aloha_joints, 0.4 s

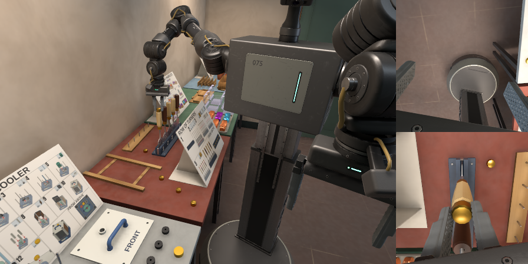R joints 58 130 -89 136 -58 -3 64, 83 -571 272, 0 0 -100, 51 -86 0, 24. L joints 129 21 -129 85 -71 38 147, 581 252 465, 0 0 -100, 0 -100 0, 110. Torso joints 837. Camera 917 219 747, -74 -48 -47, -56 83 3
[2.250, 0.369, -2.245, 1.479, -1.245, 0.658, 2.573, 1.00, 1.004, 2.275, -1.556, 2.380, -1.015, -0.044, 1.125, 0.22, 0.837]

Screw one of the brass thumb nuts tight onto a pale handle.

[2.250, 0.368, -2.245, 1.478, -1.245, 0.659, 2.573, 1.00, 0.993, 2.274, -1.555, 2.383, -1.006, -0.051, 2.075, 0.00, 0.837]
